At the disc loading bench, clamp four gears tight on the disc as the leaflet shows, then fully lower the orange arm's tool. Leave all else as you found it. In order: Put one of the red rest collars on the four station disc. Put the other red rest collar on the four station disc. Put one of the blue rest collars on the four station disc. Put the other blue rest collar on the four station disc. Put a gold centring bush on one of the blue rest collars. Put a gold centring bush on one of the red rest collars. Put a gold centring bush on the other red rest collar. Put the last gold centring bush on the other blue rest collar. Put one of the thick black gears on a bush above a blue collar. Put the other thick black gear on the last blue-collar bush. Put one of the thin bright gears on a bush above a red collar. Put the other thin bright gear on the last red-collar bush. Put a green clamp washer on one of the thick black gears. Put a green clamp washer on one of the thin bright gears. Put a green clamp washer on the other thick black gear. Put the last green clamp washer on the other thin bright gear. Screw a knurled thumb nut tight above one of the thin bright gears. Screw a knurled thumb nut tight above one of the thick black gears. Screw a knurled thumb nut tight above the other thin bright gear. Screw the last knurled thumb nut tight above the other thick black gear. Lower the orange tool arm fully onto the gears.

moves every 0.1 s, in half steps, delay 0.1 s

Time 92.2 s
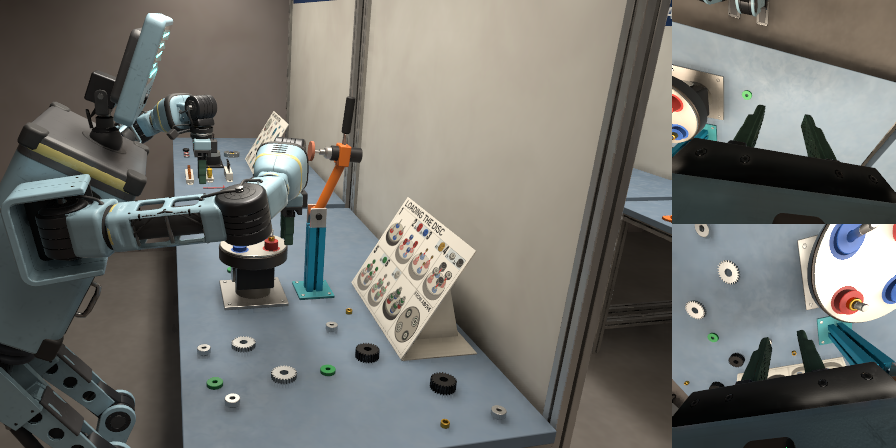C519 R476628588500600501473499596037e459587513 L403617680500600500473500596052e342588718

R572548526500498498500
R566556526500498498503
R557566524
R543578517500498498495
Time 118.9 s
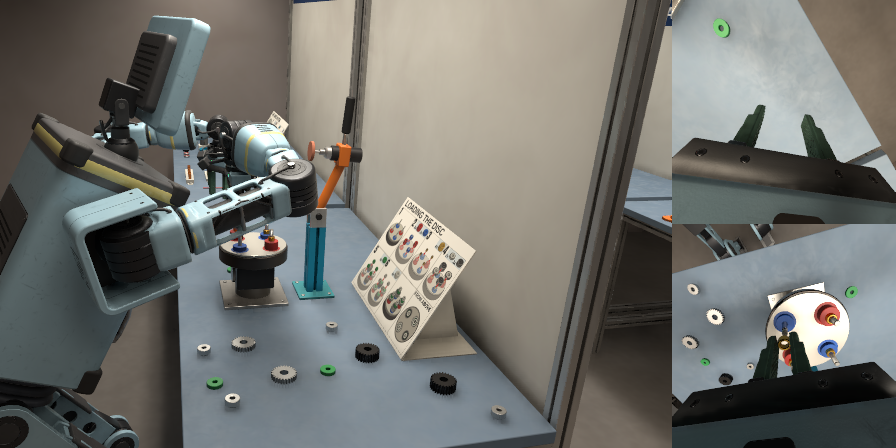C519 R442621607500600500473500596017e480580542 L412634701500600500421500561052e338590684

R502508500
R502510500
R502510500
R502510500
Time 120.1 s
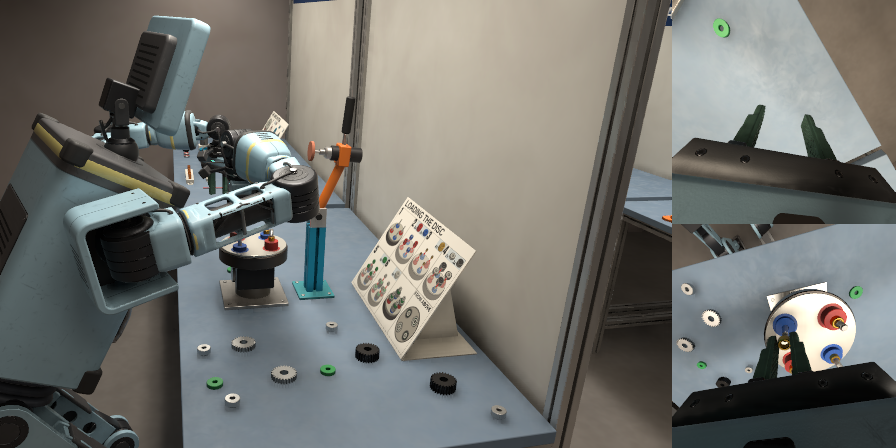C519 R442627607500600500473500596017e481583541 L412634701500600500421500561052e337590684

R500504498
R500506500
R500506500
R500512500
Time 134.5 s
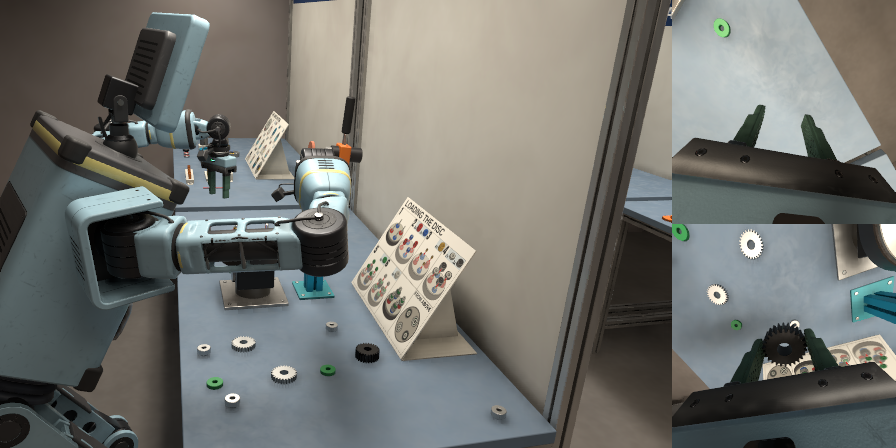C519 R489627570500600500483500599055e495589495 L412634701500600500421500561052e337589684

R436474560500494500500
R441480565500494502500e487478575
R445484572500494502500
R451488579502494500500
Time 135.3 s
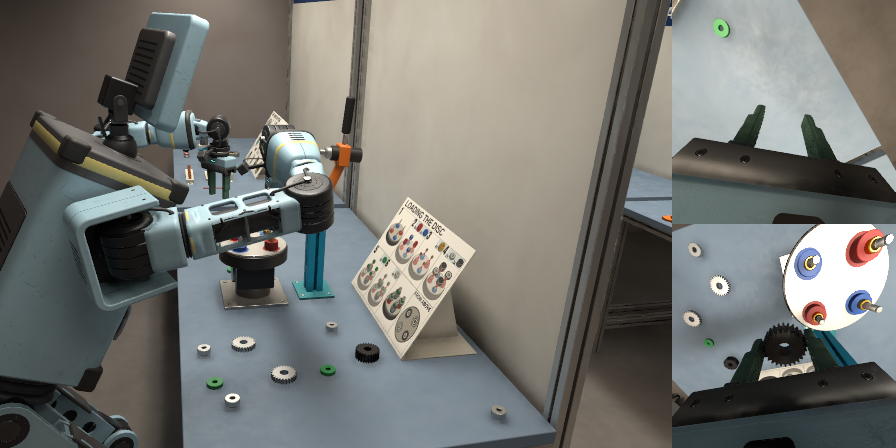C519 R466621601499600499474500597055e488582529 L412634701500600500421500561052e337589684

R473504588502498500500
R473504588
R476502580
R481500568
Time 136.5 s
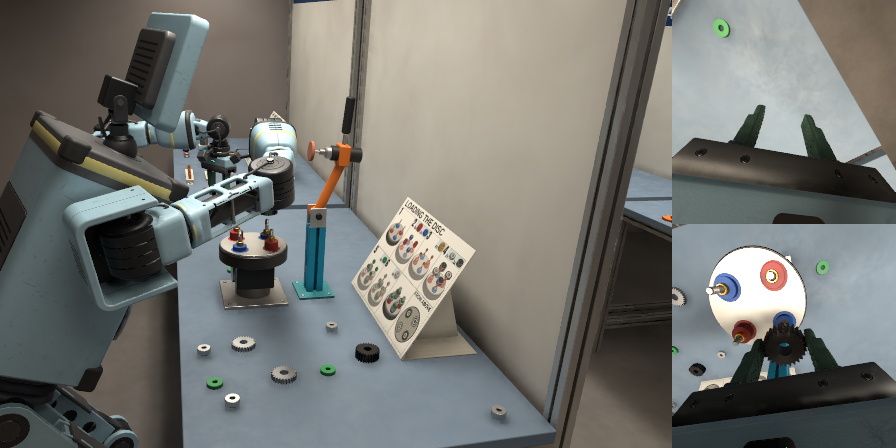C519 R457622633500600500473500596055e467582557 L412634701500600500421500561052e337589684

R500514498
R500518498
R500520500
R500522500
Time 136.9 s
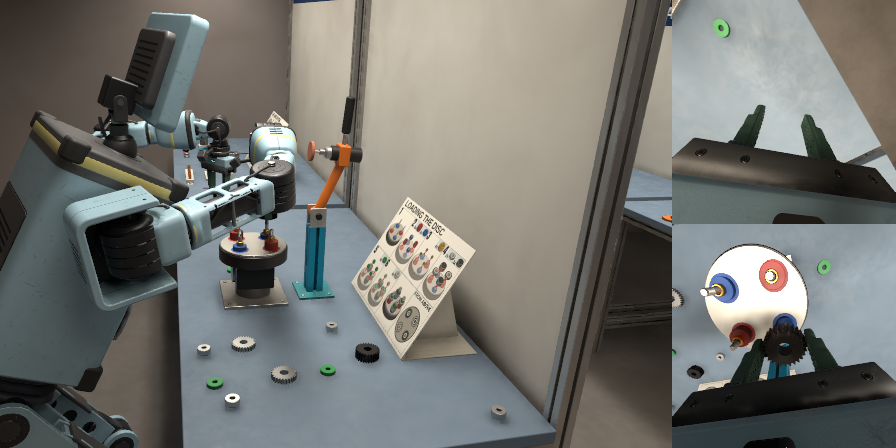C519 R457626632500600500473500596055e468584557 L412634701500600500421500561052e337589684

R500524500
R498522500
R498518500
R500514500
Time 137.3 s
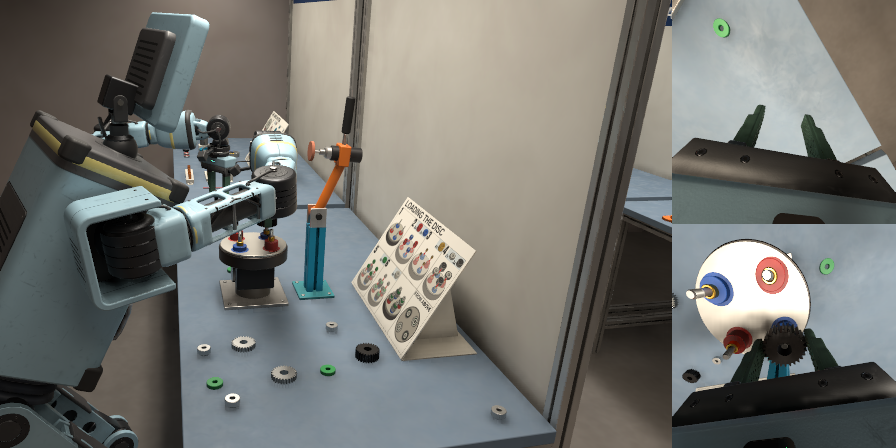C519 R456631633499600500473500596055e469586557 L412634701500600500421500561052e337589684

R500510500
R500508500
hold
hold
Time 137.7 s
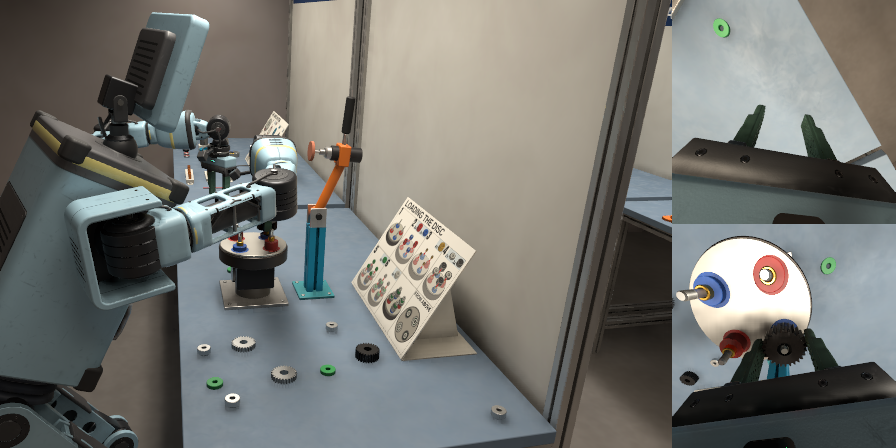C519 R457634633500600500473500596055e469588557 L412634701500600500421500561052e337589684

hold
R500498500
R500500500
hold
R500502498
R500504498
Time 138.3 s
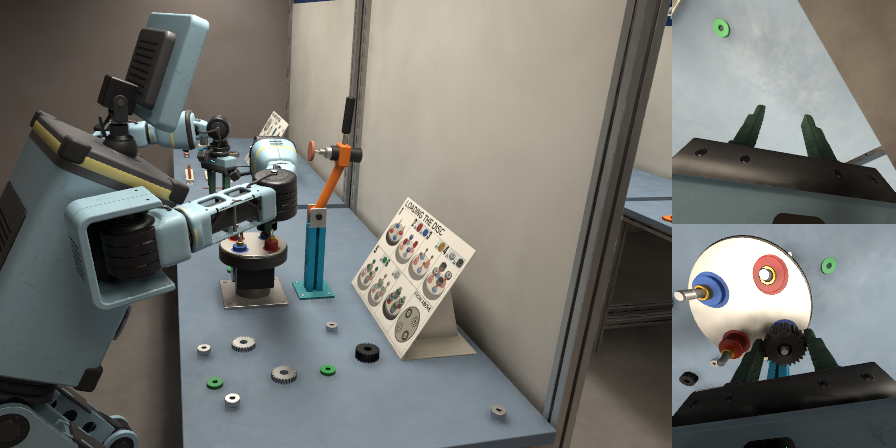C519 R457634633500600500473500596055e469588557 L412634701500600500421500561052e337589684

hold
R500502500
R500502500
R500504500
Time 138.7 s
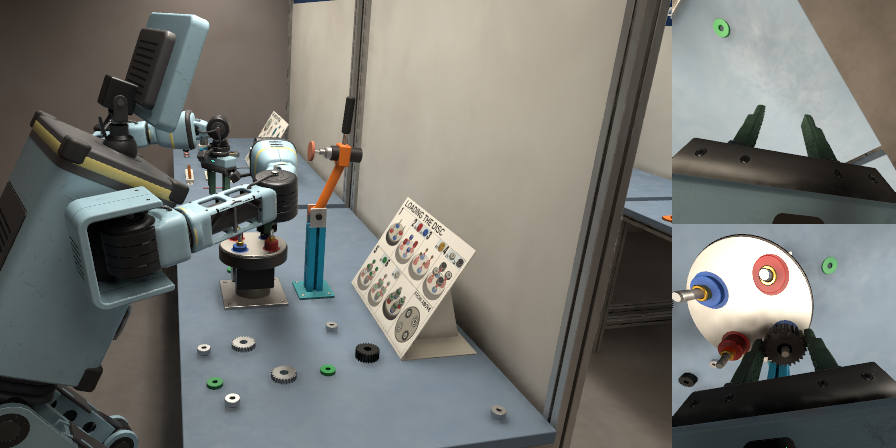C519 R457635632500600500473500596055e469589557 L412634701500600500421500561052e337589684

R500504500
R500504500
R500504500
hold
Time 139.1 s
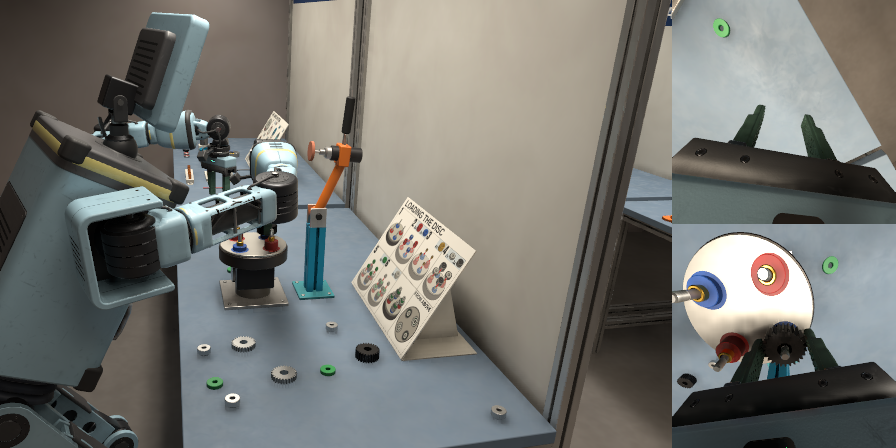C519 R457637633500600500473500596055e470589557 L412634701500600500421500561052e337589684

R500502500
R502502500
R501502498
R500502500
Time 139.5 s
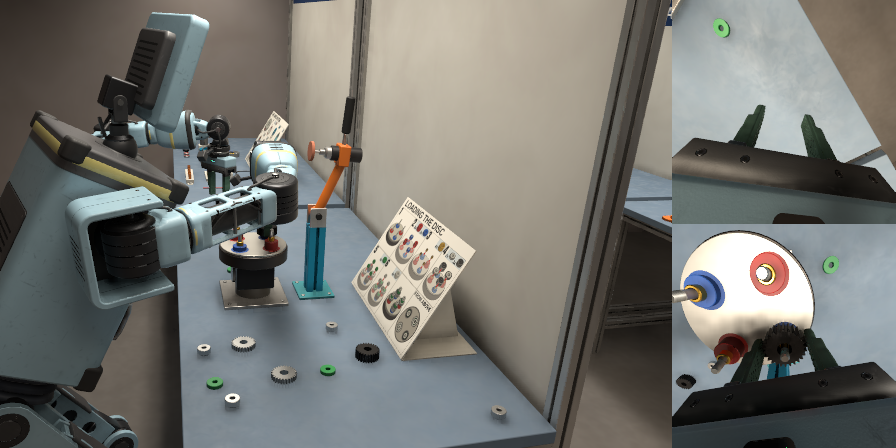C519 R457638632499600500473500596055e470590557 L412634701500600500421500561052e337589684

R500502500
hold
hold
R500498500
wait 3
R500500500500500500514
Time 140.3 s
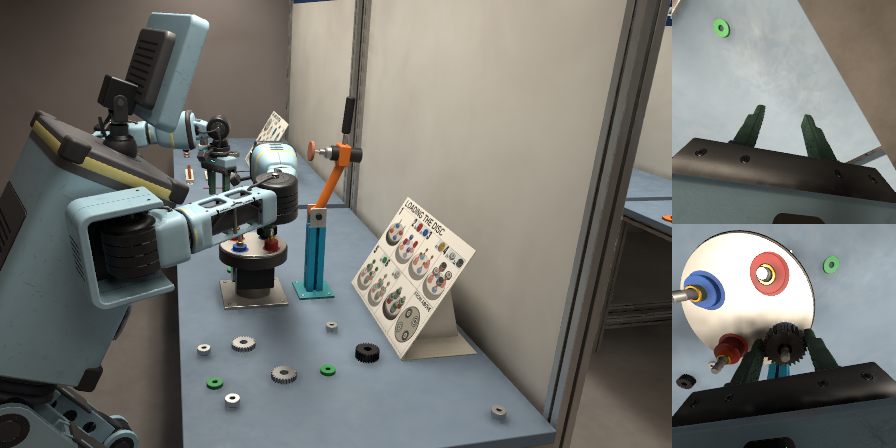C519 R457638632500600500473500596055e470590557 L412634701500600500421500561052e337589684

R500500500500500500513
hold
hold
R500496500
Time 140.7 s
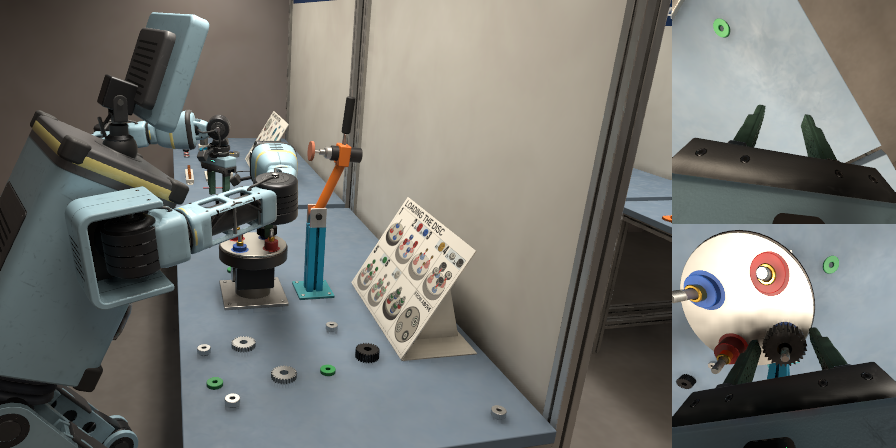C519 R457638632500600500473500596068e470590557 L412634701500600500421500561052e337589684

R500482500
R500464498
R501444494
R506438480
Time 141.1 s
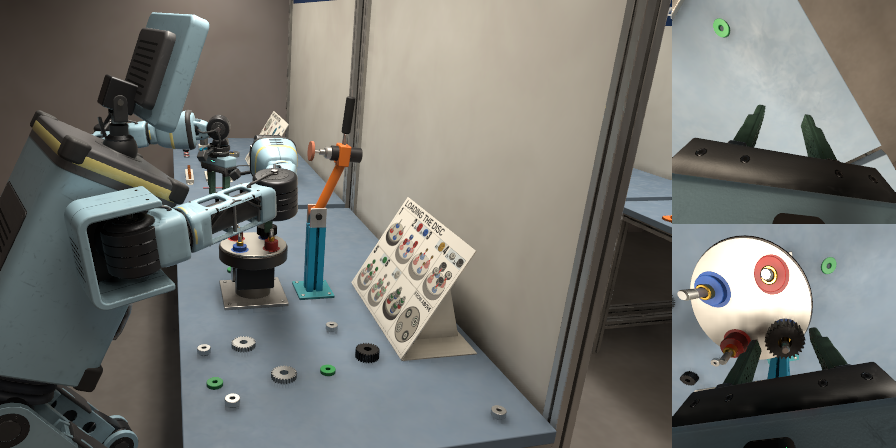C519 R457632632499600500473500596068e469588557 L412634701500600500421500561052e337589684

R514446454
R521464431
R524482418
R525496412
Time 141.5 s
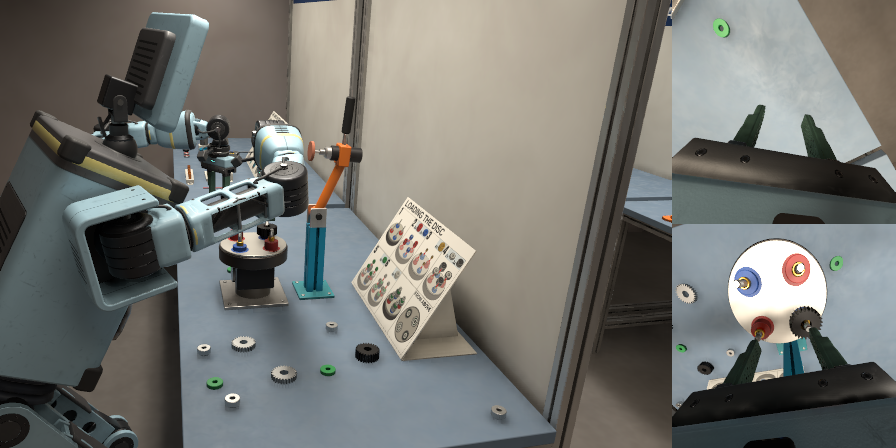C519 R460622621500600501473499596068e475582549 L412634701500600500421500561052e337589684

R527504412498502500500
R527508412498504500500
R525510414
R526510416500502500505
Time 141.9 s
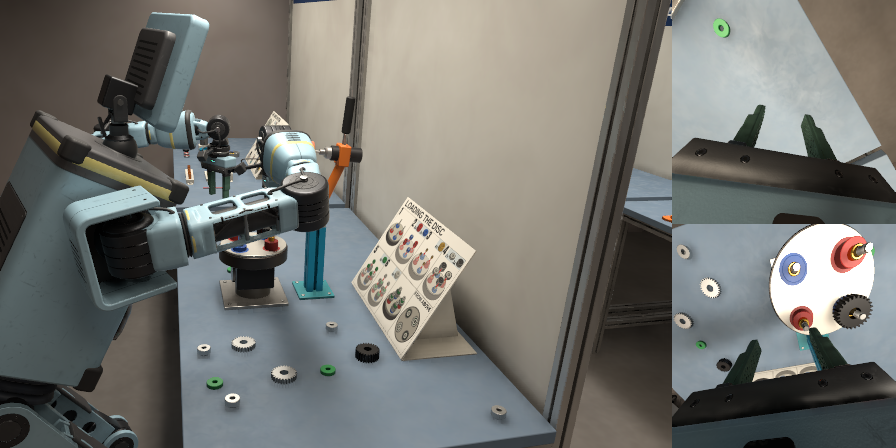C519 R465623602500600500475500597068e486584532 L412634701500600500421500561052e337589684

R532510417498504500500
R541512421498504500500
R553516430
R564518440500502500500e514512427
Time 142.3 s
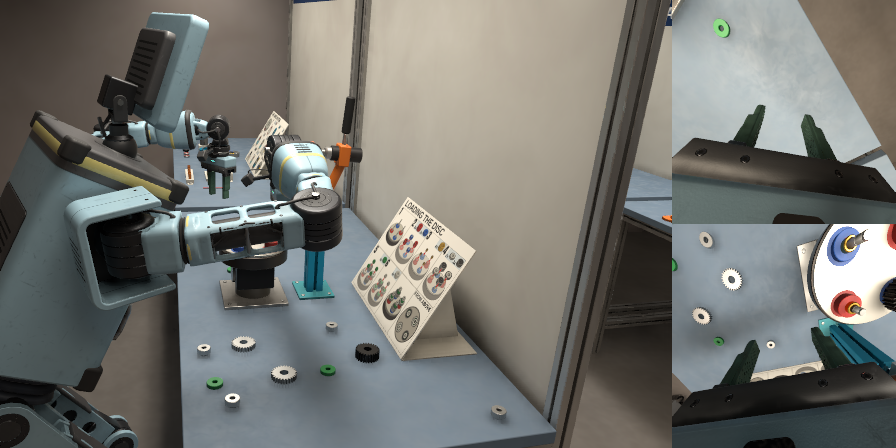C519 R473625585500600500477500597073e493587515 L412634701500600500421500561052e337589684

R567522445498504500500
R570524447
R572526448500502500500
R574524450500504500504
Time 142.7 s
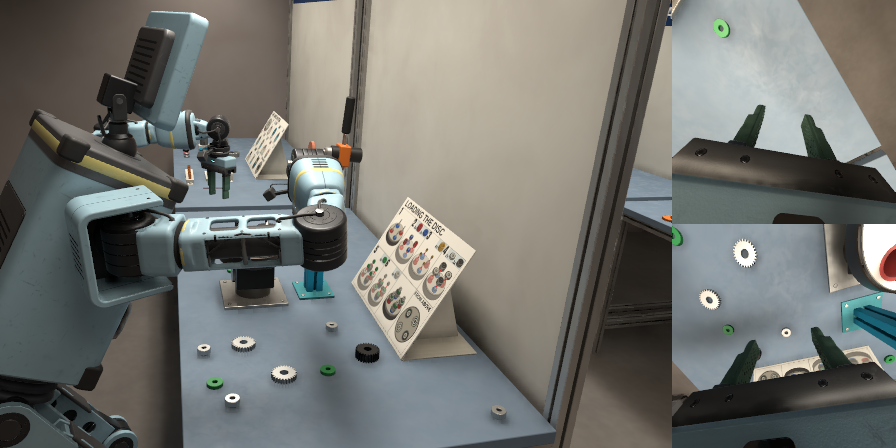C519 R487630573500600500479500598073e495590499 L412634701500600500421500561052e337589684

R574526450
R573526452500502500500
R571524453500502500500
R573522450500504500500e495504460
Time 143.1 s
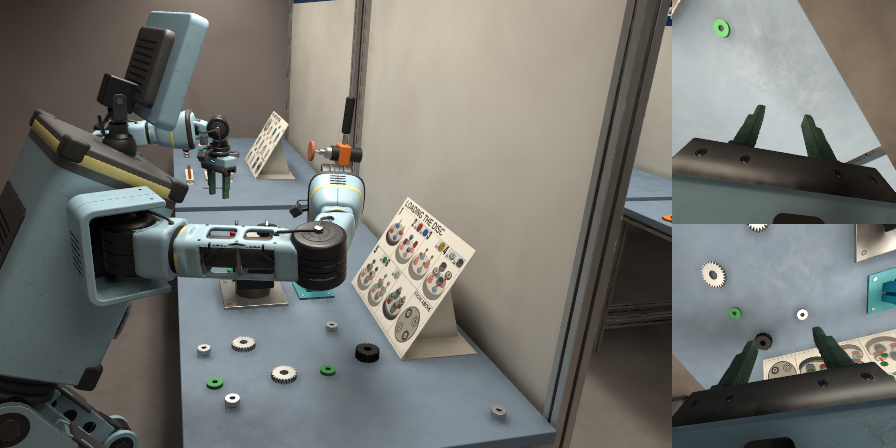C519 R503635562500600500481500598077e495594488 L412634701500600500421500561052e337589684

R572522448
R571526451500502498503
R563542454
R553558465500502498496
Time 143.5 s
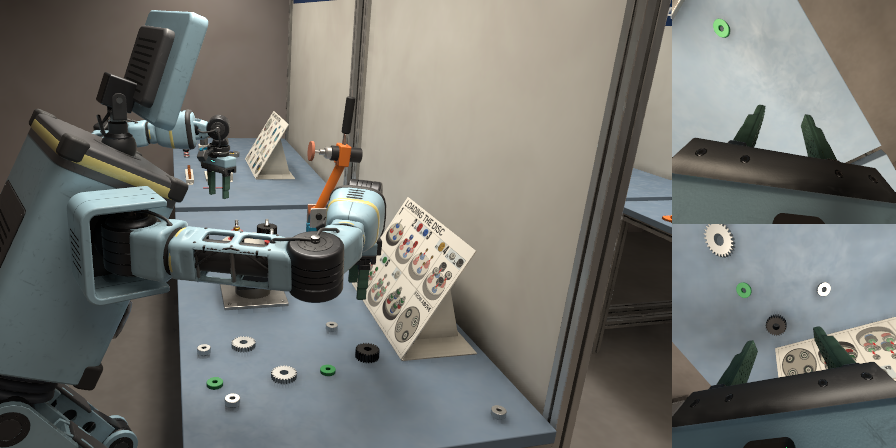C519 R518641551500600500482500598080e494596479 L412634701500600500421500561052e337588684

R534574478
R516582490
R503576497
R499560502
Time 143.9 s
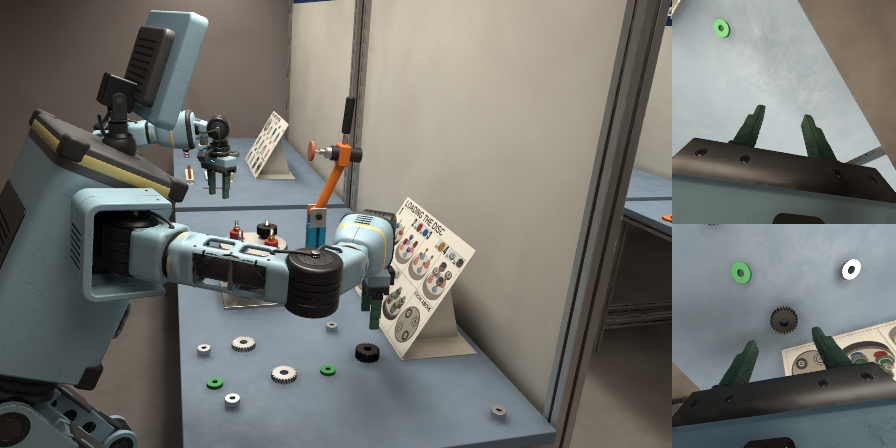C519 R525657547500600500483500599075e493602477 L412634701500600500421500561052e337588684

R499542502
R500528502
R500514500
hold
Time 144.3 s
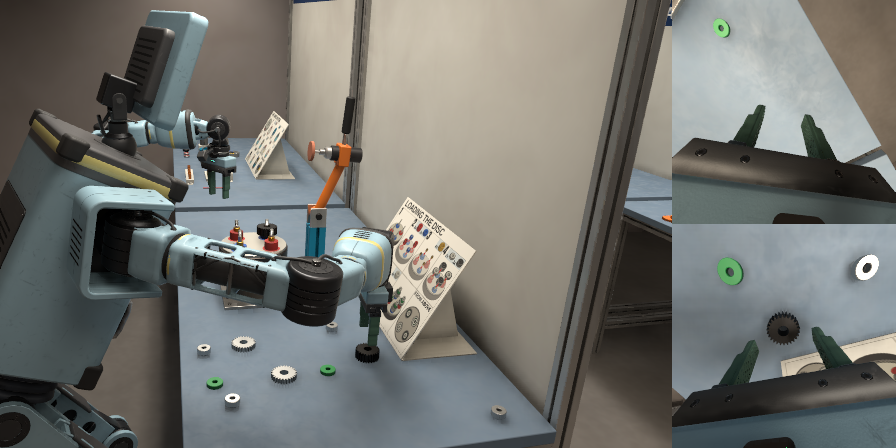C519 R525666547500600500483500599075e493606477 L412634701500600500421500561052e337588684

hold
R500506500500500500503e502514500 Le502512501
R500512498500500500496
R499520496
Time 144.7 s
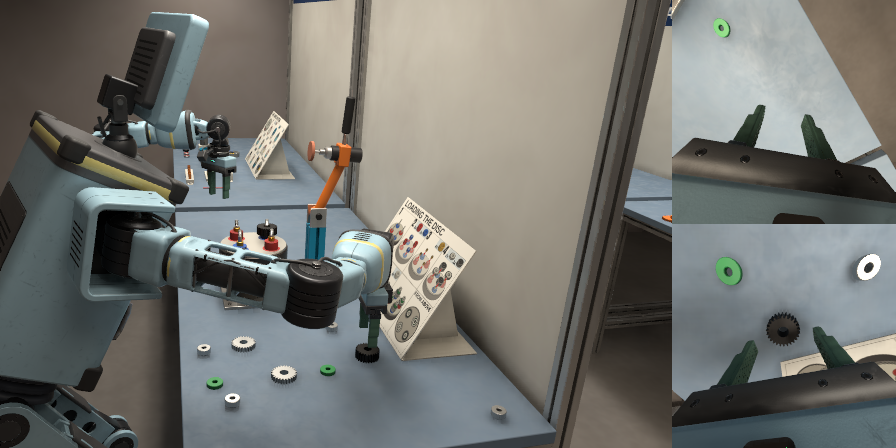C519 R524667547500600500483500599076e493607477 L412635701500600500421500561052e337589684

R501522498
R499536496
R500538498500500500497
R502532500
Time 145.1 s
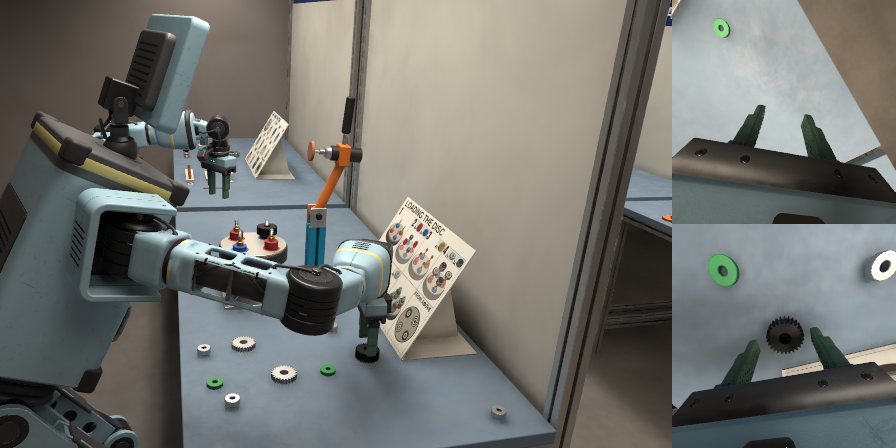C519 R525673546500600500483500599068e492610476 L412634701500600500421500561052e337590684

R502526500
R500520498
R498514500
R498508500
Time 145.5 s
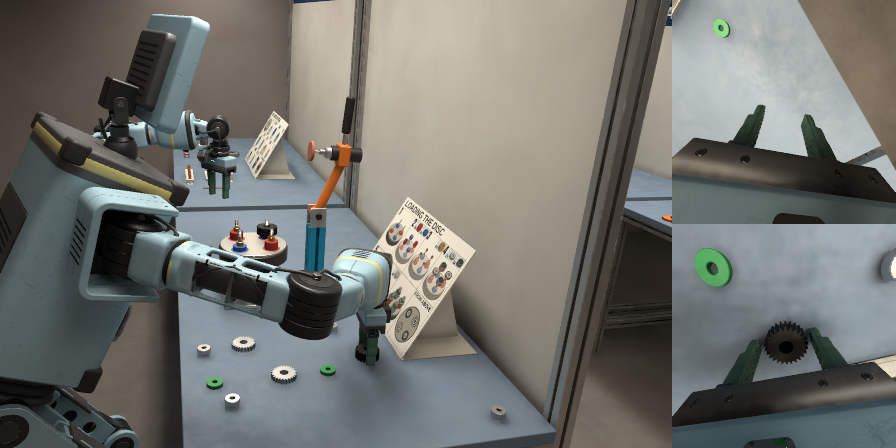C519 R525678546500600500483500599068e492612477 L412634701500600500421500561052e337590684

hold
hold
R500500500500500500493
hold
hold
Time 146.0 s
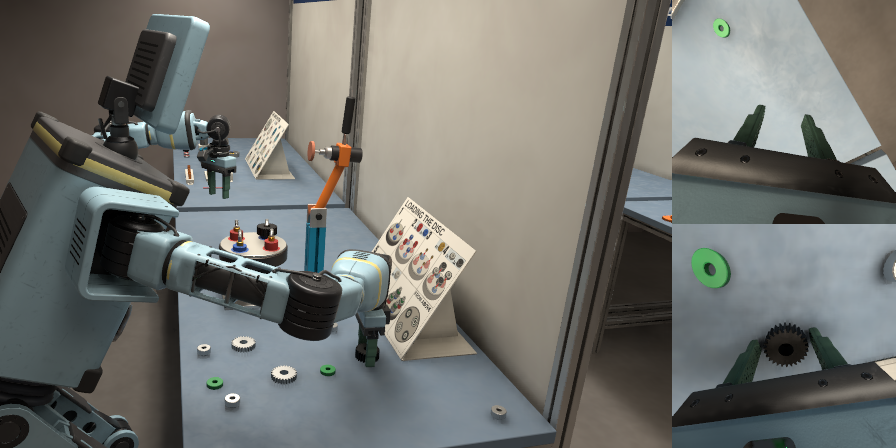C519 R525679546500600500483500599067e492613477 L412634701500600500421500561052e337590684

hold
R500500500500500502460
R500500500500500502460
R500500500500500500490
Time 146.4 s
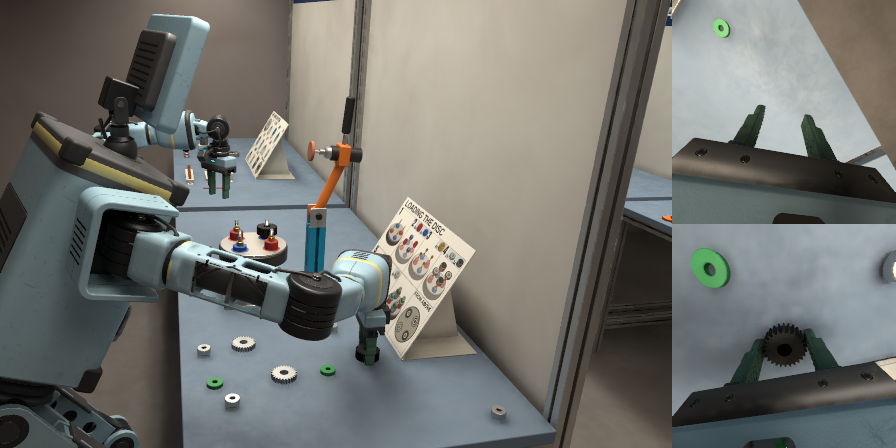C519 R525678546500600500483500599055e492613477 L412634701500600500421500561052e337590684

R500500500500500500490
R500500500500500500490
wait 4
R500484500
R500466500
R500442502
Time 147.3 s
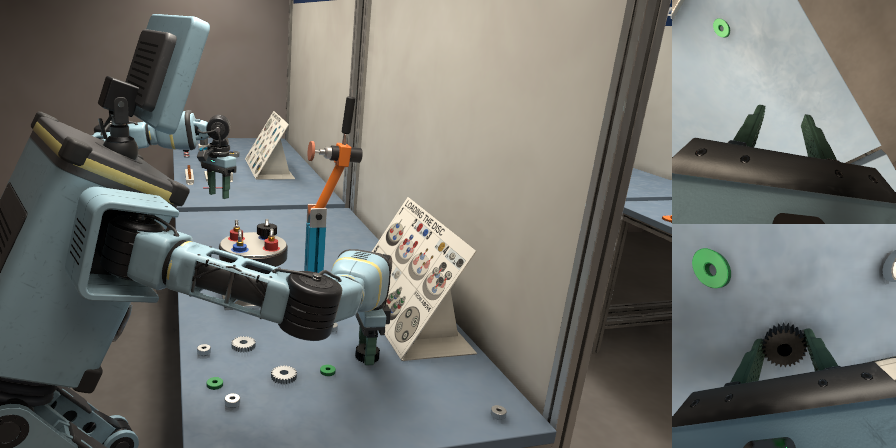C519 R524678546500600500483500599055e492613477 L412634701500600500421500561052e337590684

R499426504
R490418511
R477418516
R462420521500498500500
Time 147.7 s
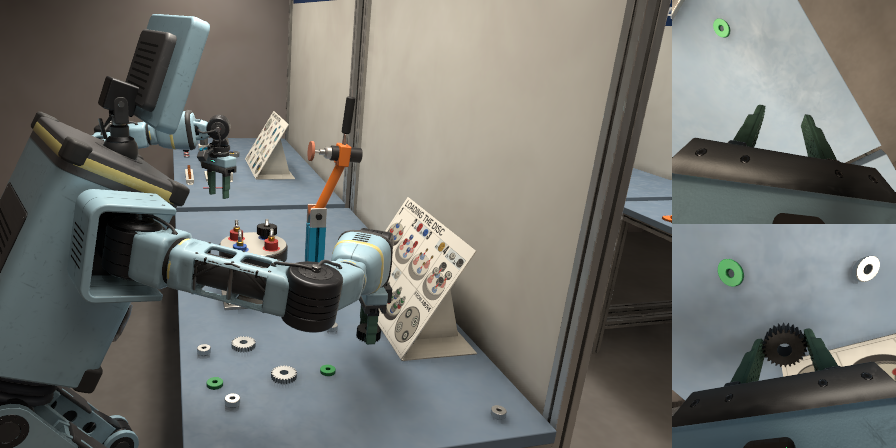C519 R524664547500600500483500599055e493608476 L412634701500600500421500561052e337590684

R449426526e505468511
R442438532500498500500
R439448537500496500500
R431454541
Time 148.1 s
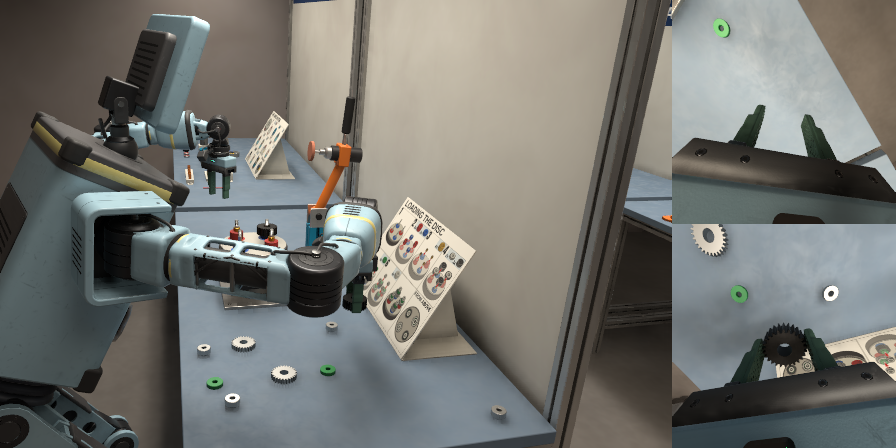C519 R514648553500600500482500598055e494601478 L412634701500600500421500561052e337590684

R428456544500498500500
R426460542498498500500
R426458542500496500500
R426456542e504476544
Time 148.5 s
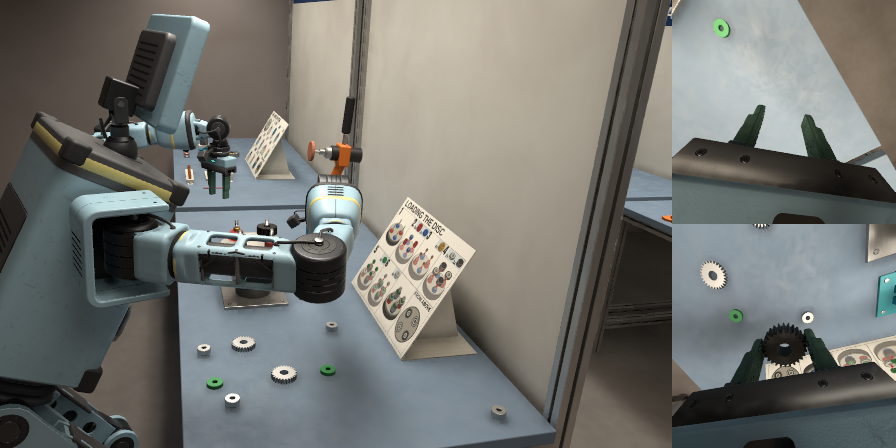C519 R499639562501600500480500598055e495598486 L412634701500600500421500561052e337590684

R426458542500498502500
R428460542e498462554
R428460544500496500500e494448553
R428464545
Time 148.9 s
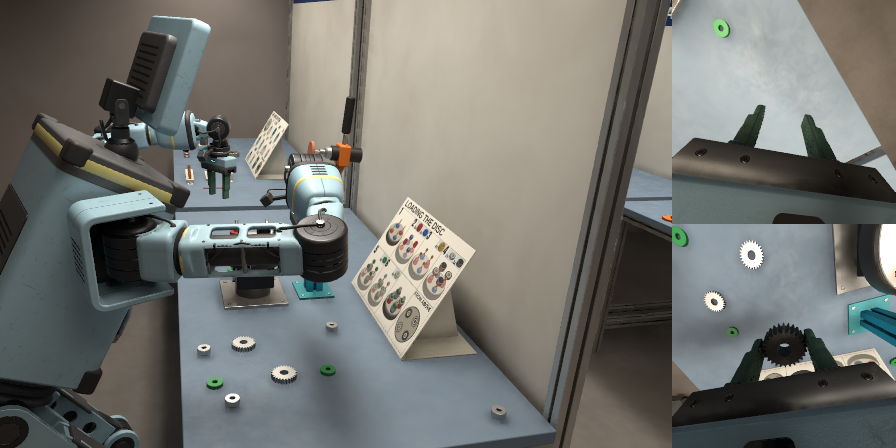C519 R483630571500600500478500598055e496592497 L412634701500600500421500561052e338590684

R429468549
R433474555500498502500
R436478558500496500500
R434486561500496500500e477478577
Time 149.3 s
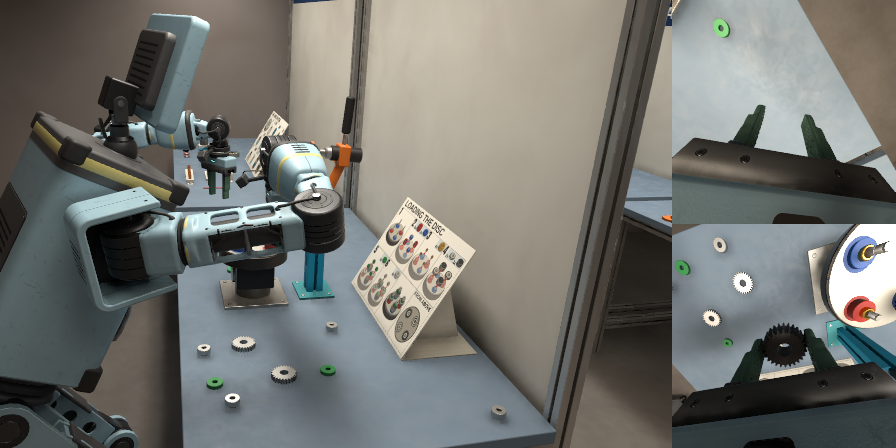C519 R468623582500600500476500597055e493585511 L412634701500600500421500561052e337590684

R433490565
R435496566
R440500567
R449502561
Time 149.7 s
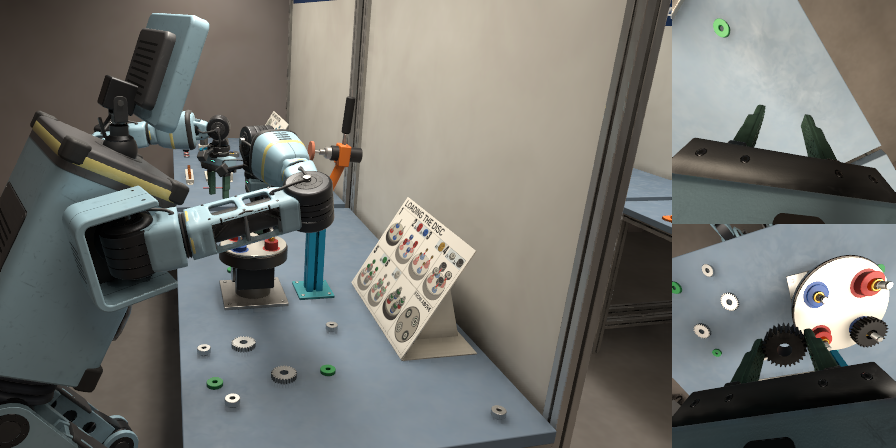C519 R453621596500600499474501597055e488582529 L412634701500600500421500561052e337590684

R458504551
R469504536
R481502523
R491500512
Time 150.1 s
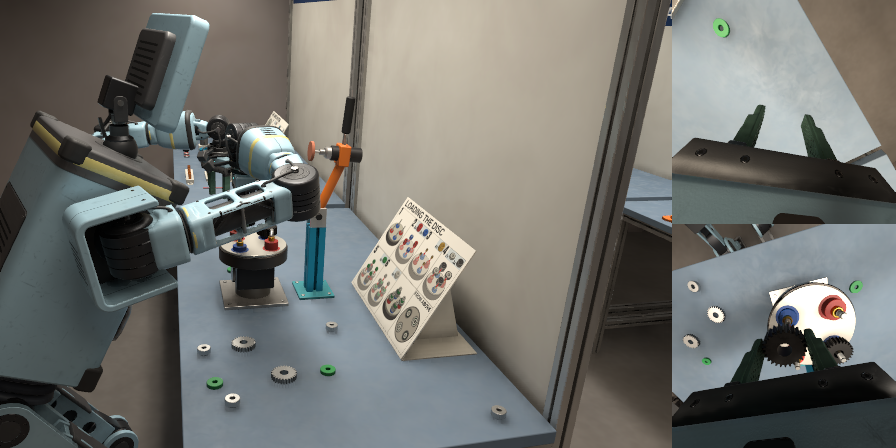C519 R444623607500600499475501597055e481581541 L412634701500600500421500561052e337590684

hold
hold
hold
R498502499
R497506497
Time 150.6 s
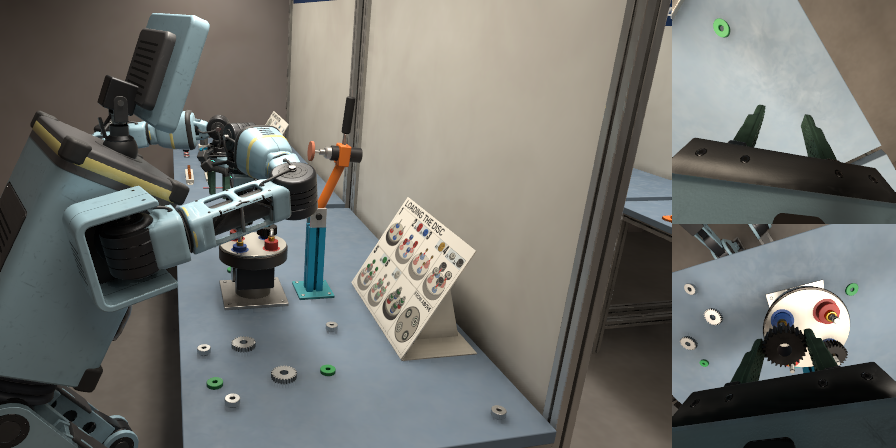C519 R443623609500600500474500597055e480581542 L412634701500600500421500561052e337590684

R497510495
R495514495
R495520497
R498522499
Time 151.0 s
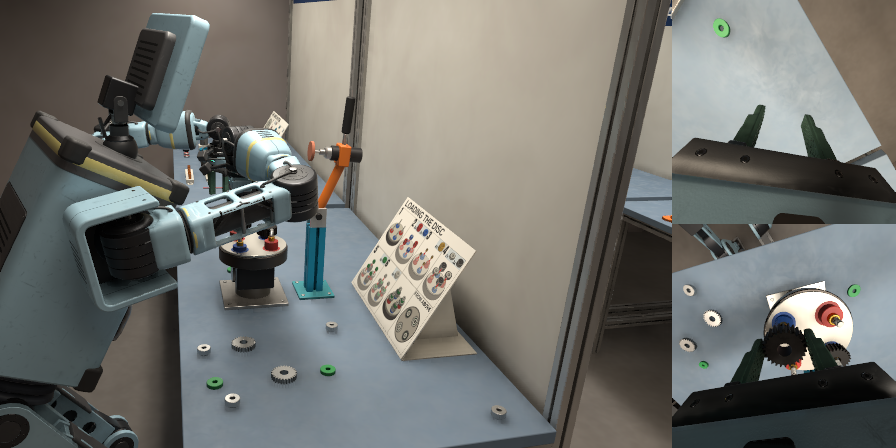C519 R442625608500600500474500597055e481583542 L412634701500600500421500561052e337590684

R500522500
R500522500
R500520500e502504500
R500516500
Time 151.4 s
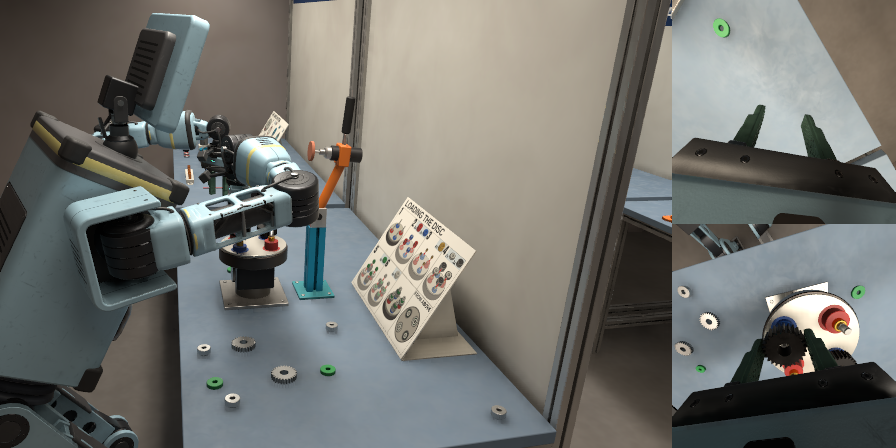C519 R442630608500600500474500597055e481586542 L412634701500600500421500561052e337590684

R500510500
R500504500
hold
hold
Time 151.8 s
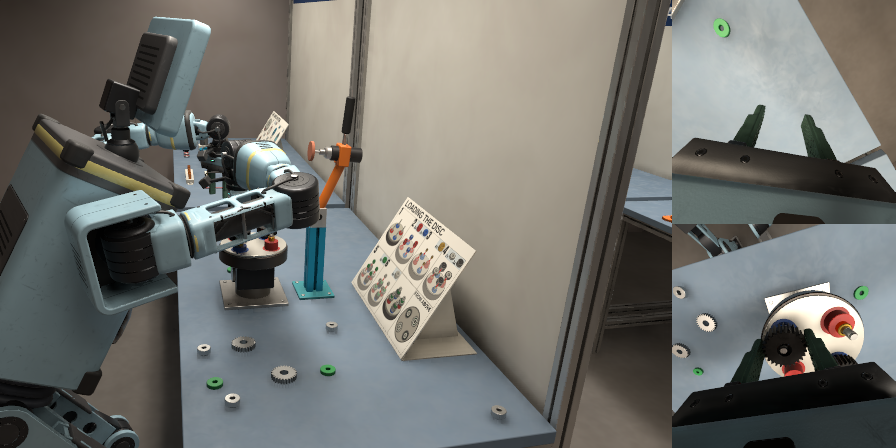C519 R442633608500600500474500597055e481586542 L412634701500600500421500561052e338591684

hold
hold
R500500498
R501502498
hold
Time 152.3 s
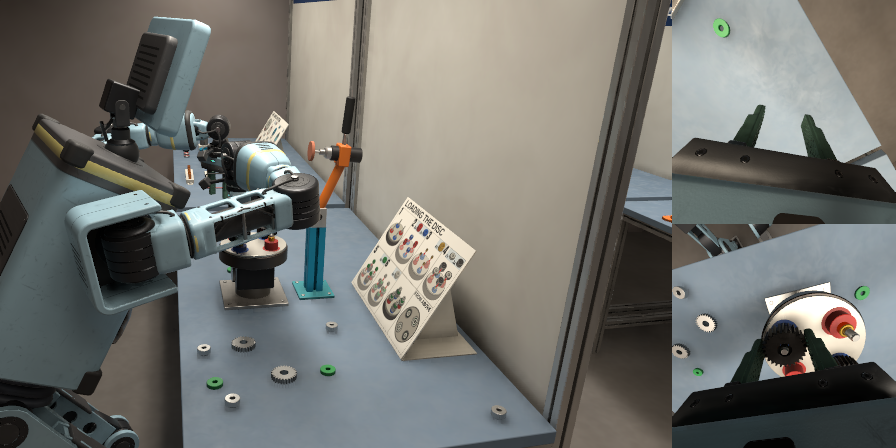C519 R442634607500600500474500597055e481587542 L412634701500600500421500561052e338591684

R500502500
R500502500
R500504500
R500504500
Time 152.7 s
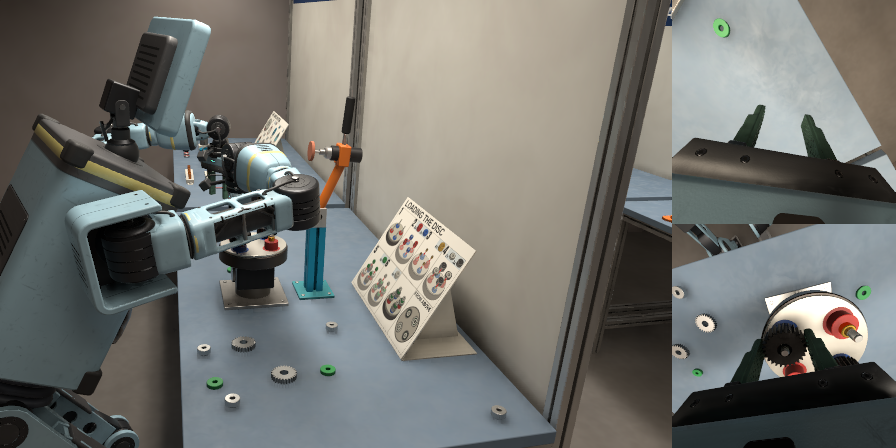C519 R442635607500600500474500597055e482587542 L412634701500600500421500561052e338591684

R498504500
R498504500
R500506500
R500506500
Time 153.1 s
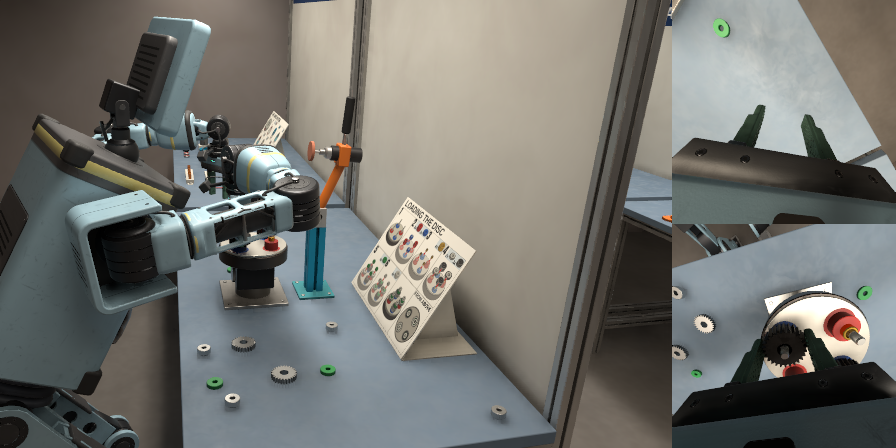C519 R442636607500600500474500597055e482588542 L412634701500600500421500561052e338591684

R500504500
hold
R500500500
R500500498
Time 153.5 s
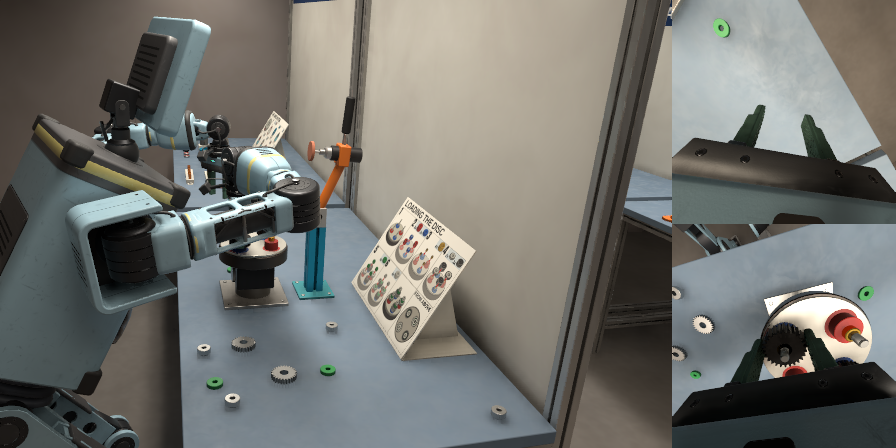C519 R442637607500600500474500597055e482588542 L412634701500600500421500561052e338591684

R500502498
hold
R500500500
R500500500
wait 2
R500502500500498500514
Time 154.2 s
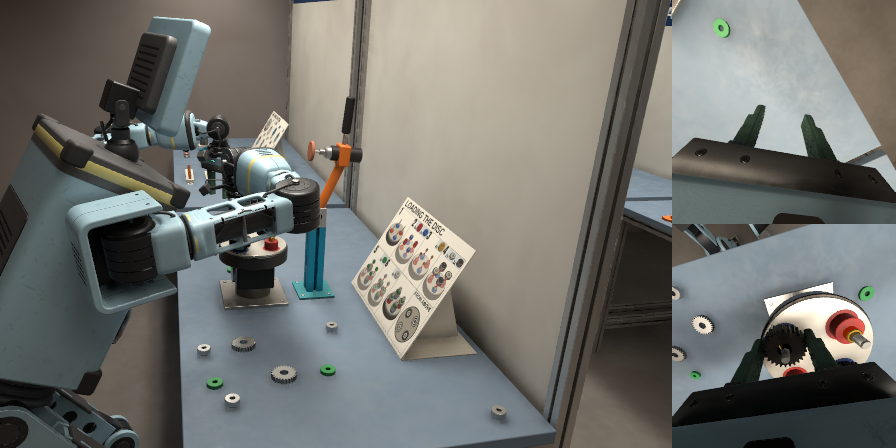C519 R442638607500600500474500597055e482589542 L412634701500600500421500561052e338591684

R500502500500498500513
hold
hold
R500492500
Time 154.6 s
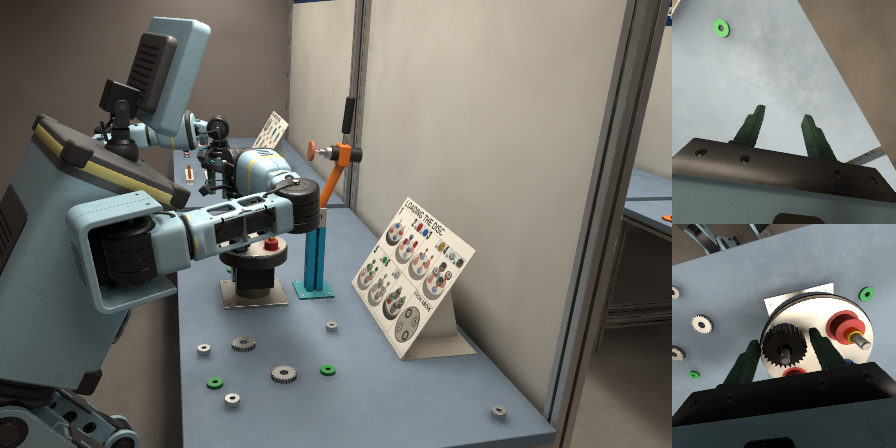C519 R442638607500600500474500596068e482589542 L412634701500600500421500561052e338591684

R500476500
R501456498
R504440493
R513436474
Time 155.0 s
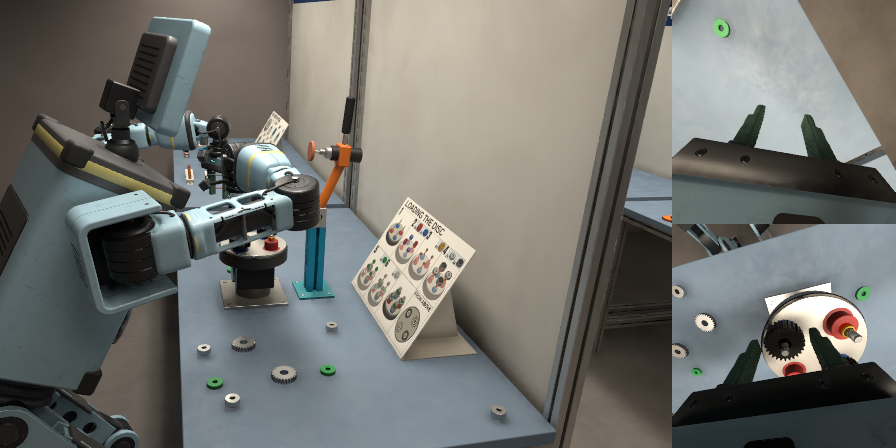C519 R442633607500600500474500596068e482586542 L412634701500600500421500561052e338591684

R523448447
R532470427
R538492417
R538508415500500500504e536504416
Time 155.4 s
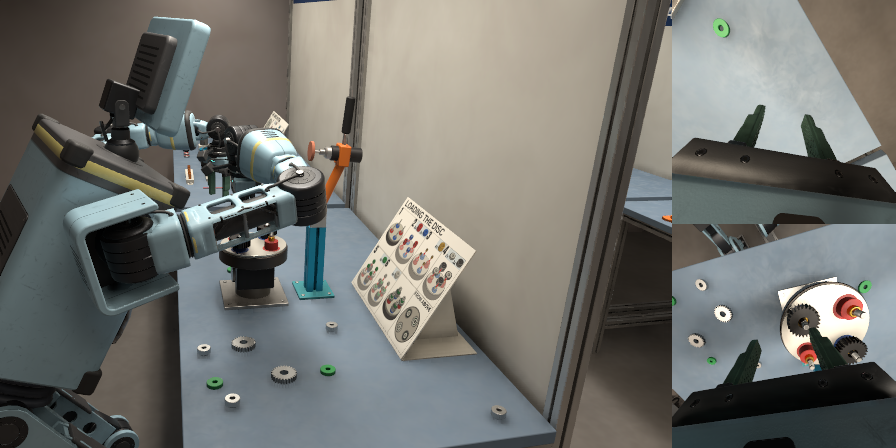C519 R446622597500600500474500596068e486582532 L412634701500600500421500561052e338591684

R536516418
R536522418
R538530417
R539532419
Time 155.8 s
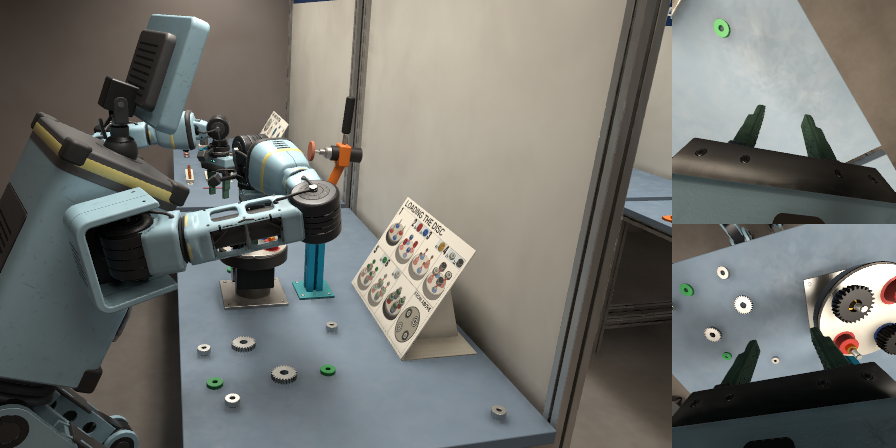C519 R454625579500600501474499596072e493584513 L412634701500600500421500561052e337590684

R537532420
R535534422498500500504
R535538422e498522404
R535540422
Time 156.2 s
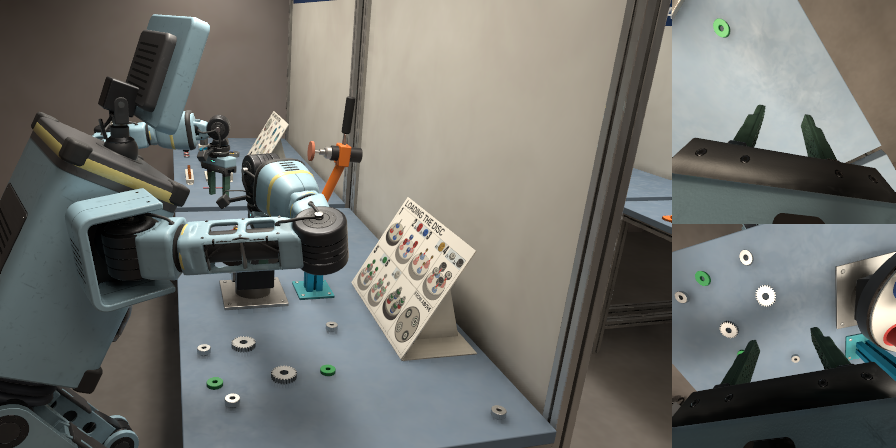C519 R462632561500600501474500596076e495591493 L412634701500600500421500561052e337590684

R537538420
R537536421
R538538423500500500500
R535540422
